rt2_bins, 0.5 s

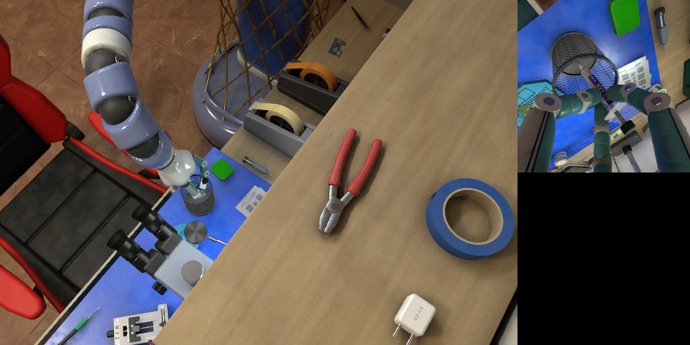R 699 334 876, -21 33 -92, -45 80 39, 10, tips 0 -11 144, 13 5 145, -13 5 145. Camera 971 693 1926, -33 -23 -91, -58 81 1

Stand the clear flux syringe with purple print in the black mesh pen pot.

0 128 127 113 128 128 128 255 128 127 128 129 128 129 126 129 129
